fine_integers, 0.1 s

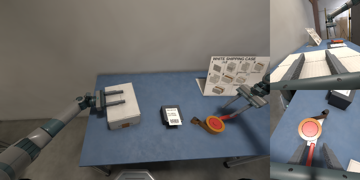R 498 -566 907, -10 36 -93, 95 30 1, 52. L 599 81 916, 22 -98 -2, -98 -22 0, 70. Base. Head 0 50. Camera 129 -2 1546, 64 0 -77, 0 -100 0
49787,-56555,90655,-16599,-22750,-3424,5200,59906,8127,91641,13839,-11097,13582,6995,0,0,0,-6,8741

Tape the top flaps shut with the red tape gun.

49484,-57938,89770,-17472,-22175,-3300,5200,59871,8092,90788,13967,-11147,13482,6996,-1,16,2,-6,8741
